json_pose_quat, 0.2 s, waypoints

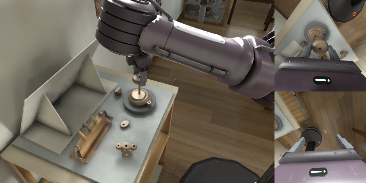R 445 -252 286, 0 0 -100, 0 -100 0, 110. L 475 166 177, 0 0 -100, -89 47 0, 56. Base. Camera 49 647 731, 48 -53 -70, -75 -67 -1
{"right": {"position": [0.445, -0.252, 0.286], "rotation": [0.000, -1.000, 0.000, 0.001], "gripper": 0.110}, "left": {"position": [0.475, 0.166, 0.177], "rotation": [0.002, 0.517, -0.856, -0.002], "gripper": 0.056}, "base": [0.000, 0.000, 0.000]}

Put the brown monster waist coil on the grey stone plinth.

{"left": {"position": [0.494, 0.146, 0.176], "rotation": [0.001, 0.524, -0.851, 0.002], "gripper": 0.048}}
